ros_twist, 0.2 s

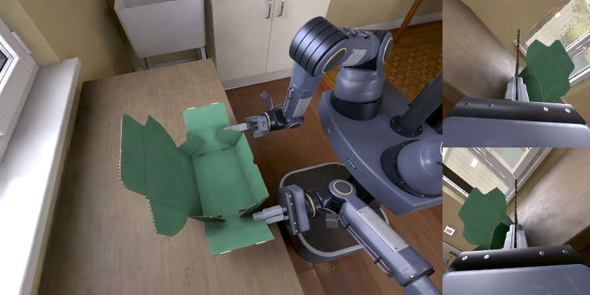R 520 -141 44, 100 0 0, 0 -72 -69, 2. L 520 163 44, 100 1 0, 1 -73 69, 2. Base. Camera 628 332 612, -10 -58 -81, -97 24 -5

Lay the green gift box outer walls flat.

right_twist: {linear: {x: 0.000, y: 0.000, z: 0.000}, angular: {x: 0.01, y: 0.01, z: -0.01}}
right_gripper: {position: 0.003}
left_twist: {linear: {x: 0.000, y: 0.002, z: -0.001}, angular: {x: -0.03, y: -0.03, z: 0.01}}
left_gripper: {position: 0.003}
cmd_vel: {linear: {x: 0.000, y: 0.000}, angular: {z: 0.00}}
